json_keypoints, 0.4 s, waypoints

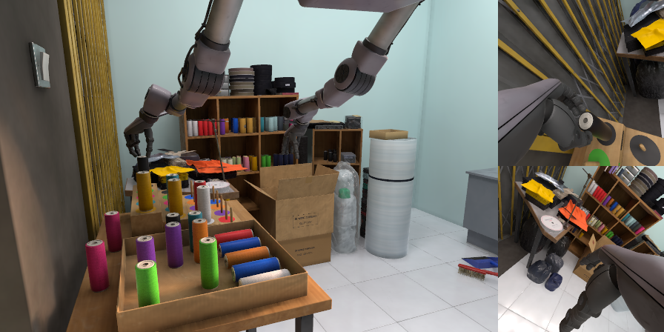R 625 -129 184, 0 0 -100, 100 0 0, 96, tips 15 -12 123, 26 105 124, 5 106 125, -16 106 122, -40 102 103. L 612 465 232, 0 -1 -100, -70 -72 0, 37, tips 13 -20 124, 23 -72 125, 5 -72 125, -12 -43 56, -28 -40 51. Base. Camera -616 455 420, 93 -30 -20, -31 -95 -2
{"right": {"points": [624.7, -129.5, 303.8, 566.7, -129.4, 183.8, 682.7, -129.3, 183.8], "thumb": [15.0, -12.0, 123.1], "index": [25.9, 105.4, 124.4], "middle": [5.0, 106.2, 125.3], "ring": [-16.1, 106.2, 121.7], "little": [-39.7, 102.0, 103.2]}, "left": {"points": [611.4, 466.1, 352.3, 592.0, 444.6, 232.4, 631.7, 485.6, 232.2], "thumb": [13.0, -20.0, 124.3], "index": [22.7, -71.7, 125.4], "middle": [5.0, -72.3, 125.3], "ring": [-11.8, -43.0, 55.5], "little": [-27.8, -40.4, 51.0]}, "base": [0.0, 0.0, 0.000]}

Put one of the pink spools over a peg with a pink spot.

{"right": {"points": [624.5, -129.4, 303.8, 566.5, -129.4, 183.8, 682.5, -129.4, 183.8]}, "left": {"points": [553.7, 486.0, 369.5, 522.2, 455.9, 249.8, 584.6, 514.3, 249.2], "thumb": [14.8, -5.4, 124.3], "index": [24.3, -87.6, 125.5], "middle": [5.0, -88.5, 125.4], "ring": [-11.6, -39.8, 64.5], "little": [-27.6, -38.6, 58.0]}, "base": [-0.1, 0.0, 0.000]}
